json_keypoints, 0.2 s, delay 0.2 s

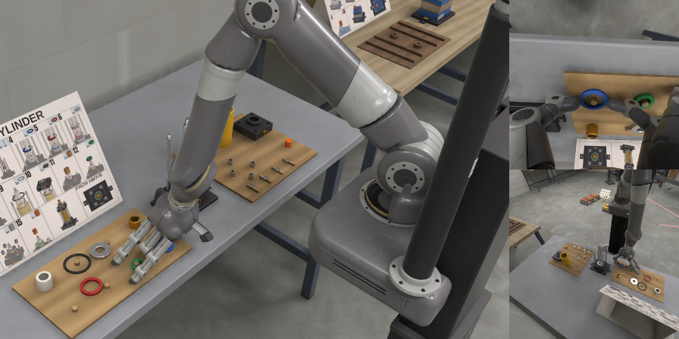R 508 188 6, 27 0 -96, 0 100 0, 43, tips 0 -34 158, 30 126 156, 0 32 160, -30 125 157. Base. Camera -254 967 1101, 44 -65 -62, -78 -62 10
{"arm": {"points": [475.2, 187.9, 121.3, 508.1, 156.9, 5.8, 508.3, 219.7, 6.0], "thumb": [0.0, -34.4, 157.9], "index": [30.3, 125.9, 155.8], "middle": [0.0, 31.8, 160.0], "ring": [-30.3, 124.5, 157.0]}, "base": [0.0, 0.0, 0.000]}

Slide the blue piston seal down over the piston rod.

{"arm": {"points": [475.4, 188.7, 122.6, 508.5, 165.6, 7.3, 508.6, 211.0, 7.2], "thumb": [0.0, -28.0, 156.2], "index": [30.3, 121.8, 159.9], "middle": [0.0, 27.2, 158.4], "ring": [-30.3, 121.5, 160.0]}}
